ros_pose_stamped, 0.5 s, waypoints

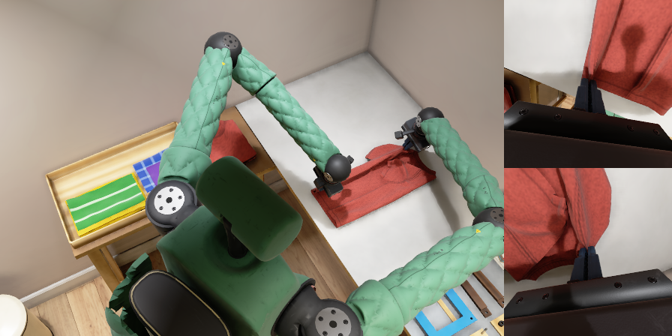R 948 19 55, 9 26 -96, 32 91 27, 3. L 604 146 56, 12 30 -94, -33 -89 -33, 3. Base. Camera -272 -394 1620, 41 41 -82, 67 -74 -4
right_pose: {position: {x: 0.9485, y: 0.0190, z: 0.0548}, orientation: {x: 0.166, y: 0.976, z: 0.136, w: 0.024}}
right_gripper: {position: 0.0032}
left_pose: {position: {x: 0.6042, y: 0.1456, z: 0.0559}, orientation: {x: -0.971, y: 0.174, z: -0.034, w: 0.162}}
left_gripper: {position: 0.0027}
base: {forward: 0.0000, left: 0.0000, turn_left: 0.000}

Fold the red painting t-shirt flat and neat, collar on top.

right_pose: {position: {x: 0.9448, y: 0.0121, z: 0.0623}, orientation: {x: 0.170, y: 0.976, z: 0.135, w: 0.024}}
right_gripper: {position: 0.0000}
left_pose: {position: {x: 0.6008, y: 0.1356, z: 0.0468}, orientation: {x: -0.959, y: 0.171, z: -0.045, w: 0.223}}
left_gripper: {position: 0.0006}
base: {forward: 0.0000, left: -0.0001, turn_left: 0.000}
